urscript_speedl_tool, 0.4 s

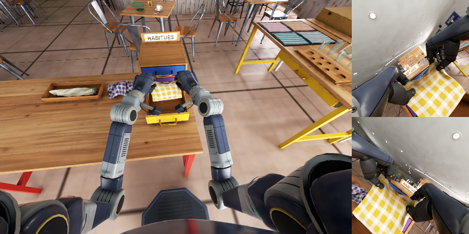R 7 413 497, -33 67 66, -30 -74 60, 0, tips 15 44 122, 17 58 126, 4 55 125, -13 49 121, -27 51 110. L -101 414 486, 20 67 72, -18 74 -64, 0, tips 17 -43 122, 16 -58 126, 4 -55 125, -12 -49 122, -27 -51 110. Base. Head -6 54. Camera 662, 0 81 58, 100 0 0

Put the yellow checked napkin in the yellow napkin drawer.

speedl(in_tool([-0.022, 0.007, 0.078, -0.02, 0.01, -0.01]), a=5) # right
rq_move(255) # right
set_thumb([0.000, 0.000, 0.000]) # right
set_index([0.000, 0.000, 0.000]) # right
set_middle([0.000, 0.000, 0.000]) # right
set_ring([0.000, 0.000, 0.000]) # right
set_little([0.000, 0.000, 0.000]) # right
speedl(in_tool([-0.026, -0.002, 0.077, 0.01, -0.01, 0.00]), a=5) # left
rq_move(255) # left
set_thumb([0.000, 0.000, 0.000]) # left
set_index([0.000, 0.000, 0.000]) # left
set_middle([0.000, 0.000, 0.000]) # left
set_ring([0.000, 0.000, 0.000]) # left
set_little([0.000, 0.000, 0.000]) # left
set_base([0.000, 0.000, 0.000])
set_head([0.00, 0.00])
